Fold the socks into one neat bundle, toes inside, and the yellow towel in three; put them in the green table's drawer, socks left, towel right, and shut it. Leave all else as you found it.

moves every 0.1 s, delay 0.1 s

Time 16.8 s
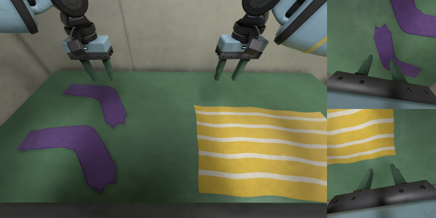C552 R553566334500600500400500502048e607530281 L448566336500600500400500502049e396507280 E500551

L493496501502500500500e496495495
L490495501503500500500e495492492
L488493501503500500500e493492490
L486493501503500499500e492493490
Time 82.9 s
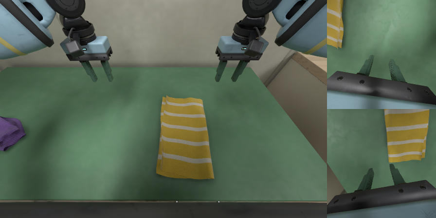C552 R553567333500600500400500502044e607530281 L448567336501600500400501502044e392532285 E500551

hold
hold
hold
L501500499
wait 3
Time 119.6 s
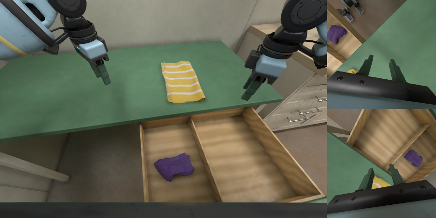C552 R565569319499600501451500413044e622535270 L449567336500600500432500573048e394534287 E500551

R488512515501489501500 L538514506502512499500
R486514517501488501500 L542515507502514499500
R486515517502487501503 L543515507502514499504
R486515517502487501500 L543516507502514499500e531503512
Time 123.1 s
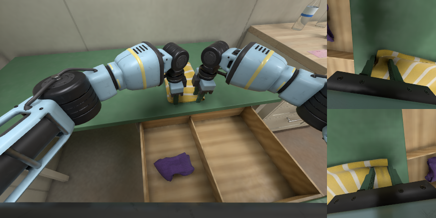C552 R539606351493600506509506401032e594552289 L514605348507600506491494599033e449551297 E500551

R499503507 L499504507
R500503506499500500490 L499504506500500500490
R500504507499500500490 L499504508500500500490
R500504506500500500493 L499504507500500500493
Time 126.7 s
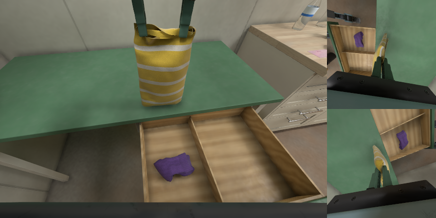C552 R512532335492600500498499400007e570507288 L488531335507600500501500600005e429507291 E500551

R500500499
hold
hold
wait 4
B499497501
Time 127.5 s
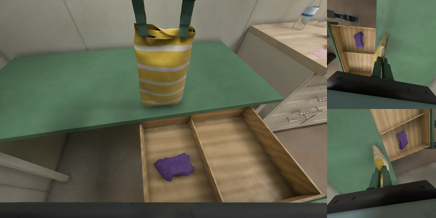C552 R512532335492600500498499400007e570507288 L488531335507600500501500600005e429507291 E500551

B498493502
L501500500500501500500 B496490502
B495487503
B494484504
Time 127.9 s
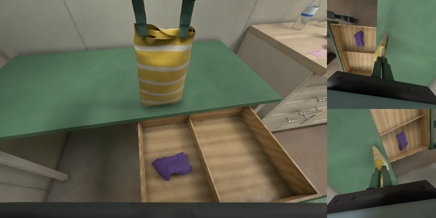C552 R512532335492600499498499400007e570507288 L488532335507600500502500600005e428507291 E500551

B494481505
B493478505
B492475506
B490473506
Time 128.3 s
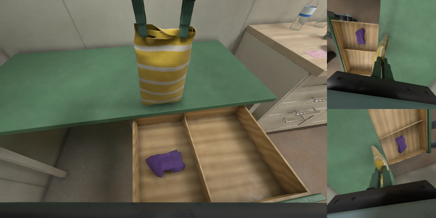C552 R512532335493600499498499400008e569507288 L488532335507600500502500600005e428507291 E500551

B489470507
B489468508
B489467508
B488465508
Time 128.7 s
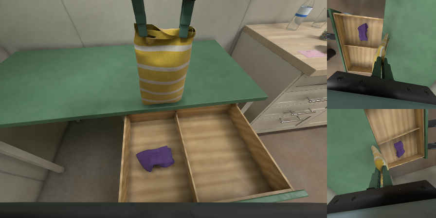C552 R512532335493600500498499400008e569507288 L488531335507600500502500600005e427508292 E500551

B488464509
R501500499 L501499499 B488463509
B487462509
B487462509
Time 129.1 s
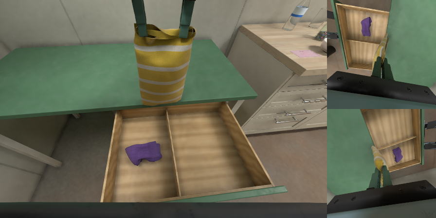C552 R512532334493600500498499400008e569507288 L488531335507600500502500600005e427507292 E500551

B487461509
B487461509
B487462509
B487463509
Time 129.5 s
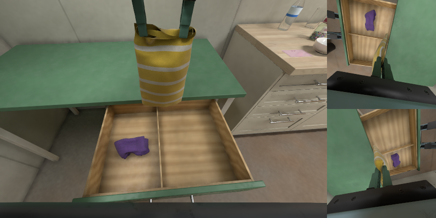C552 R512532334492600500498499400008e569507288 L488531335507600500502500600005e427507292 E500551

B488464509
B488465509
B488466508
B489469507
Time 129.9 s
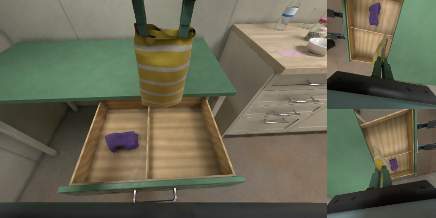C552 R512532334492600499498499400008e569507288 L488531335507600500502500600005e427507292 E500551

B490471507
B491473507
B492475506
B493478505
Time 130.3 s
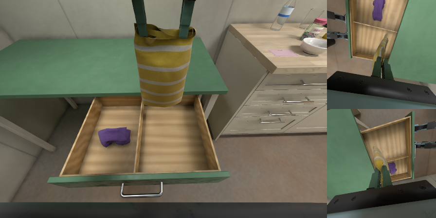C552 R512532334492600500498499400008e569507288 L488531335507600500502500600005e428507291 E500551

B493481504
B494484504
B496487503
B497491502
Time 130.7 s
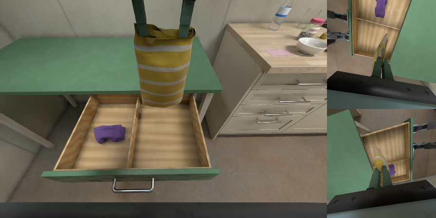C552 R512532334492600500498499400008e570507288 L488531335507600500502500600005e428507291 E500551

B498494502
hold
hold
hold
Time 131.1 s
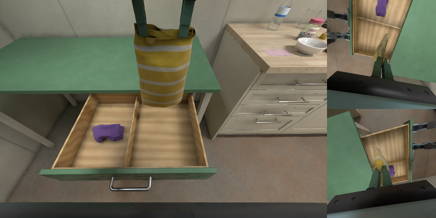C552 R512532334492600500498499400008e570507288 L488531335507600500502500600005e429507291 E500551

hold
hold
hold
hold
hold
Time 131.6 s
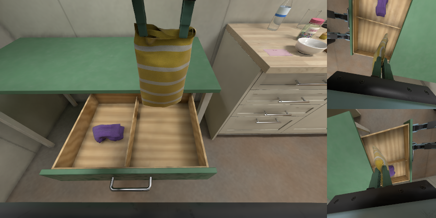C552 R512532334492600500498499400008e570507288 L488531335507600500502500600005e429507291 E500551

hold
hold
hold
hold
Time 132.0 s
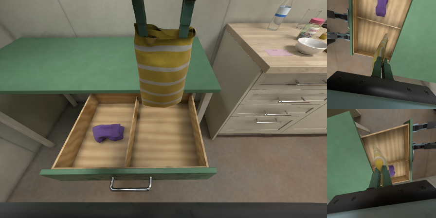C552 R512532334492600500498499400008e571507288 L488531335507600500502500600005e429507291 E500551

hold
R499506505 L499506505
R499514512 L499514511
R498523520 L498523519
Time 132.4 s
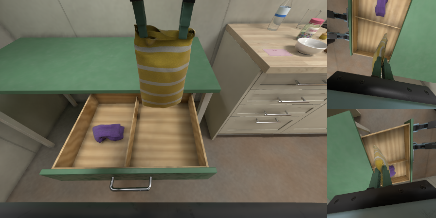C552 R512534336492600500499499400008e570507288 L487533337507600500502500600005e429508291 E500551

R497530526 L496529526
R496533529 L496534528
R496534529 L497534528501499500500
R497534527 L497533527
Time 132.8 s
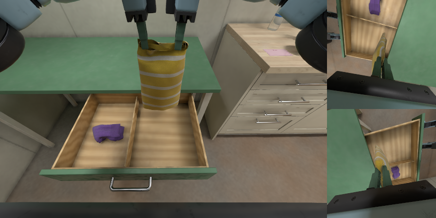C552 R511547347492600499498499400008e564514291 L486546348507600499502501600005e432515294 E500551

R498533525501499499500 L497533525
R498533523 L499533523
R499533520501500500500 L500533519
R500532510 L500532509500500500500e504512503
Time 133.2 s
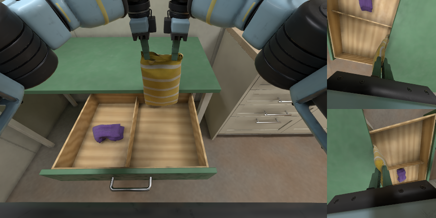C552 R510562358493600499499499400008e554523293 L486561358507600500501500600005e439523296 E500551

R500531500500500500500e513513504 L500531499
R500530487499500500500e529510503 L500530486499500500500
R500528476 L500529475
R501529470498500500500 L500529470498500500500
